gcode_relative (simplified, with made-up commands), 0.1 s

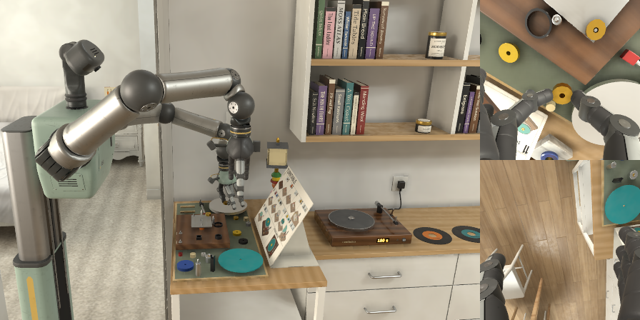R 571 -198 453, 0 0 -100, 0 100 0, 126, tips 0 -75 145, 23 74 147, 0 74 147, -23 74 147. L 541 431 126, 4 -3 -100, -59 81 -5, 19, tips 0 21 145, 23 -87 141, 0 -15 147, -23 -87 141. Base. Camera 519 -1475 954, 4 95 -32, 100 -3 2

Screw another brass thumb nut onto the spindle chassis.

T2 G91 G1 X-25.5 Y-3.8 Z0.2 A0.1 B0.1 C-4.6 S3.8
T2 M100 (index) 0.0 1.1 0.3
T2 M100 (ring) 0.0 1.0 0.3
